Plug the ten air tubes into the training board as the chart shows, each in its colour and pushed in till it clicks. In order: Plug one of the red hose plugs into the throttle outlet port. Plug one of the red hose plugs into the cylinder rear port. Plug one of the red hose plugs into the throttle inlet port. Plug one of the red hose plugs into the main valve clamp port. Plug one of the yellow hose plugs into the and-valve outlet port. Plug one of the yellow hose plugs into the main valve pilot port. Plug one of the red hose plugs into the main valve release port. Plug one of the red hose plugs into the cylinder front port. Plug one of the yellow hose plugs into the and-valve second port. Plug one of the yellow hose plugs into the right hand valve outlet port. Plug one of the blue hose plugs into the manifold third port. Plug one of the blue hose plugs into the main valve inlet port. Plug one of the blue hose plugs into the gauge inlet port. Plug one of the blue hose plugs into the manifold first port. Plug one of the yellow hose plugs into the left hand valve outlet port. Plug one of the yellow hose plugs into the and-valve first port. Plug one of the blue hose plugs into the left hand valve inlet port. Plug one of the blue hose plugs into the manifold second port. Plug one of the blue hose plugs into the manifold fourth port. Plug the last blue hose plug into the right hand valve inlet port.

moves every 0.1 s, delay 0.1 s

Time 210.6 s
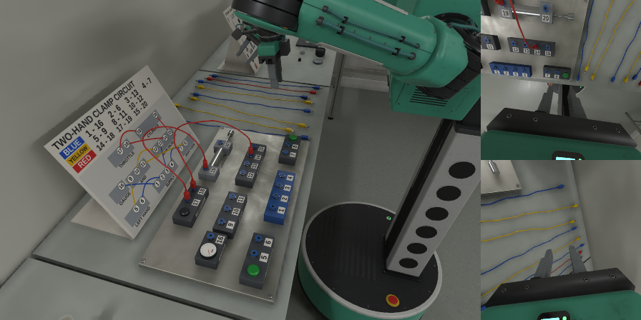C540 R503619534444581515424442529034e586573603 L530609465520598493535500594030e514528380

R485499503513487499500 L513513515498499493500e492510522
R485498503513487499500 L512513514498500493500e492513522
R485499503513487499500 L512513513498500492500
R485498502514487500500 L512514512497499492505
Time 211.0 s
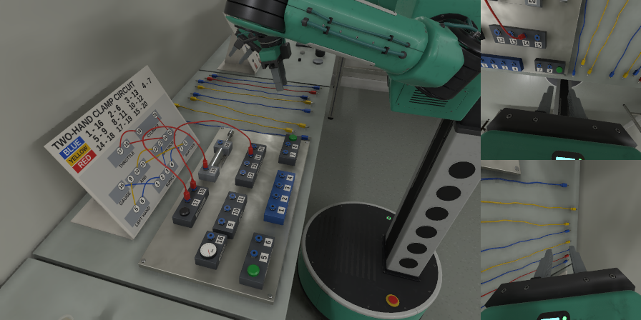C540 R496619536442579520420440502034e582570600 L535615472531595490535499594030e511532389

R485498503514488500500 L512514511497499492500
R485498503513488499504 L511514511498499492500
R485498503513487499500 L510515511498499492500
R485498503513487499500e492490494 L510516511497499492500
